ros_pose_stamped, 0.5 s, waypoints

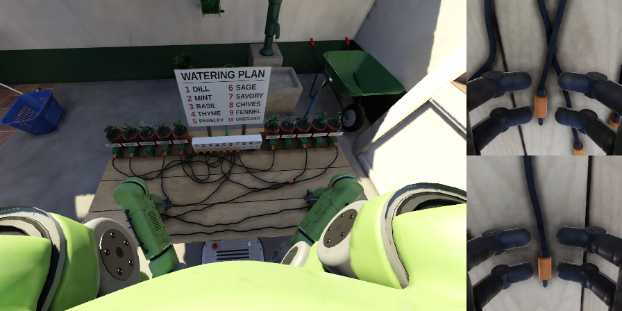R 261 -386 10, 0 1 -100, 100 -5 0, 20, tips 18 -18 131, 18 18 130, -18 19 130, -18 -18 131. L 264 310 20, -7 -1 -100, -99 11 7, 21, tips 19 18 131, 18 -18 130, -18 -18 131, -18 18 131. Base. Camera 100 -4 757, 53 -3 -85, -6 -100 0
right_pose: {position: {x: 0.2614, y: -0.3862, z: 0.0096}, orientation: {x: -0.724, y: -0.690, z: -0.002, w: 0.004}}
right_gripper: {position: 0.0201}
right_thumb: {thumb_x: 0.0180, thumb_y: -0.0179, thumb_z: 0.1308}
right_index: {index_x: 0.0184, index_y: 0.0181, index_z: 0.1305}
right_middle: {middle_x: -0.0184, middle_y: 0.0185, middle_z: 0.1304}
right_ring: {ring_x: -0.0184, ring_y: -0.0180, ring_z: 0.1307}
left_pose: {position: {x: 0.2639, y: 0.3096, z: 0.0205}, orientation: {x: 0.666, y: -0.745, z: -0.022, w: 0.029}}
left_gripper: {position: 0.0208}
left_thumb: {thumb_x: 0.0187, thumb_y: 0.0184, thumb_z: 0.1308}
left_index: {index_x: 0.0184, index_y: -0.0184, index_z: 0.1303}
left_middle: {middle_x: -0.0184, middle_y: -0.0182, middle_z: 0.1307}
left_ring: {ring_x: -0.0184, ring_y: 0.0182, ring_z: 0.1306}
base: {forward: 0.0000, left: 0.0000, turn_left: 0.000}

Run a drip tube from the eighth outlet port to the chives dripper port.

right_pose: {position: {x: 0.2614, y: -0.3854, z: 0.0004}, orientation: {x: -0.720, y: -0.694, z: -0.001, w: 0.001}}
right_thumb: {thumb_x: 0.0181, thumb_y: -0.0179, thumb_z: 0.1308}
right_index: {index_x: 0.0184, index_y: 0.0188, index_z: 0.1303}
right_middle: {middle_x: -0.0184, middle_y: 0.0191, middle_z: 0.1305}
right_ring: {ring_x: -0.0184, ring_y: -0.0182, ring_z: 0.1307}
left_pose: {position: {x: 0.2673, y: 0.3088, z: -0.0003}, orientation: {x: 0.693, y: -0.721, z: -0.011, w: 0.029}}
left_gripper: {position: 0.0207}
left_index: {index_x: 0.0184, index_y: -0.0188, index_z: 0.1304}
left_middle: {middle_x: -0.0184, middle_y: -0.0199, middle_z: 0.1311}
